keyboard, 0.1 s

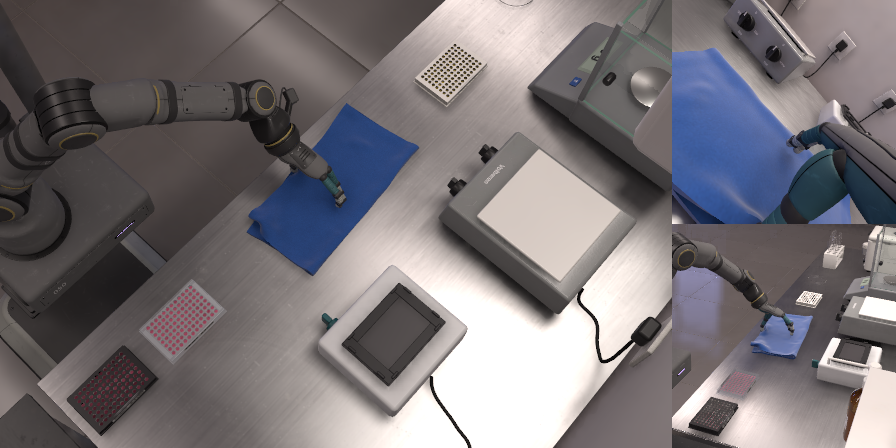R -19 1376 666, 9 99 -7, 78 -12 -62, 81, tips 13 -16 100, 17 94 102, 3 96 102. Camera 2295, 1 92 39, 100 -1 0

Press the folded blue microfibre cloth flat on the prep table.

> d1 s1
